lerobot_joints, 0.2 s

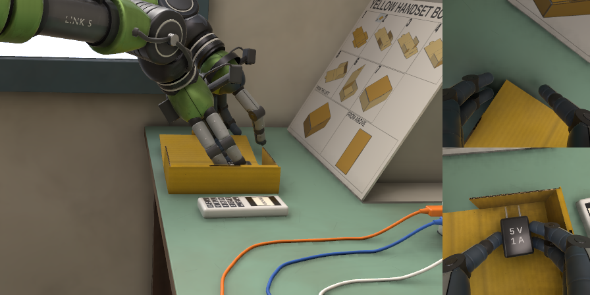R joints -41 -6 86 8 -36 118, 459 36 23, 54 -15 -83, -10 -99 11, 33, tips 0 -25 145, 12 25 146, -12 25 146. L joints 7 -10 91 47 -51 82, 512 216 27, 42 9 -91, 46 -88 12, 60, tips 0 39 146, 12 -38 147, -12 -38 146. Torso joints 743. Base. Camera 281 -893 293, 16 95 -25, 99 -16 4
{"right_j1.pos": -41.1, "right_j2.pos": -5.6, "right_j3.pos": 86.3, "right_j4.pos": 8.0, "right_j5.pos": -36.2, "right_j6.pos": 118.2, "right_grip.pos": 26, "right_thumb_x.pos": 0.0, "right_thumb_y.pos": -25.0, "right_thumb_z.pos": 144.6, "right_index_x.pos": 11.5, "right_index_y.pos": 25.3, "right_index_z.pos": 146.4, "right_middle_x.pos": -11.5, "right_middle_y.pos": 25.3, "right_middle_z.pos": 146.3, "left_j1.pos": 6.9, "left_j2.pos": -9.6, "left_j3.pos": 91.1, "left_j4.pos": 47.2, "left_j5.pos": -50.7, "left_j6.pos": 82.1, "left_grip.pos": 48, "left_thumb_x.pos": 0.0, "left_thumb_y.pos": 39.1, "left_thumb_z.pos": 145.8, "left_index_x.pos": 11.5, "left_index_y.pos": -38.1, "left_index_z.pos": 146.8, "left_middle_x.pos": -11.5, "left_middle_y.pos": -38.0, "left_middle_z.pos": 146.4, "t1.pos": 743.3, "forward.pos": 0.0, "left.pos": 0.0, "turn_left.pos": 0.0}

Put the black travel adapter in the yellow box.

{"right_j1.pos": -41.2, "right_j2.pos": -5.5, "right_j3.pos": 86.5, "right_j4.pos": 7.9, "right_j5.pos": -36.4, "right_j6.pos": 118.4, "right_grip.pos": 16, "right_thumb_x.pos": 0.0, "right_thumb_y.pos": -25.6, "right_thumb_z.pos": 144.6, "right_index_x.pos": 11.5, "right_index_y.pos": 25.8, "right_index_z.pos": 146.4, "right_middle_x.pos": -11.5, "right_middle_y.pos": 25.8, "right_middle_z.pos": 146.3, "left_j1.pos": 6.9, "left_j2.pos": -9.6, "left_j3.pos": 91.1, "left_j4.pos": 47.2, "left_j5.pos": -50.8, "left_j6.pos": 82.1, "left_grip.pos": 48, "left_thumb_x.pos": 0.0, "left_thumb_y.pos": 38.8, "left_thumb_z.pos": 145.8, "left_index_x.pos": 11.5, "left_index_y.pos": -38.4, "left_index_z.pos": 146.8, "left_middle_x.pos": -11.5, "left_middle_y.pos": -37.8, "left_middle_z.pos": 147.2, "t1.pos": 743.2, "forward.pos": 0.1, "left.pos": 0.0, "turn_left.pos": 0.0}
